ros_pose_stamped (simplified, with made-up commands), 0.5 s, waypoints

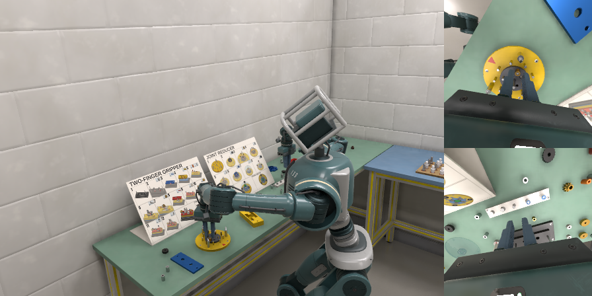R 196 -618 112, -2 0 -100, -58 -81 1, 18. L 477 79 52, 1 1 -100, 100 -1 1, 18. Base. Camera 63 1309 861, 25 -92 -31, -97 -24 -6
right_pose: {position: {x: 0.1960, y: -0.6183, z: 0.1124}, orientation: {x: 0.952, y: -0.307, z: -0.007, w: 0.004}}
right_gripper: {position: 0.0180}
left_pose: {position: {x: 0.4772, y: 0.0786, z: 0.0523}, orientation: {x: -0.710, y: -0.704, z: -0.004, w: 0.000}}
left_gripper: {position: 0.0184}
base: {forward: 0.0000, left: 0.0000, turn_left: 0.000}

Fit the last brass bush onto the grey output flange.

right_pose: {position: {x: 0.1455, y: -0.6256, z: 0.0990}, orientation: {x: 0.952, y: -0.307, z: -0.012, w: -0.001}}
left_pose: {position: {x: 0.5021, y: 0.1358, z: 0.1173}, orientation: {x: -0.710, y: -0.704, z: -0.006, w: 0.000}}
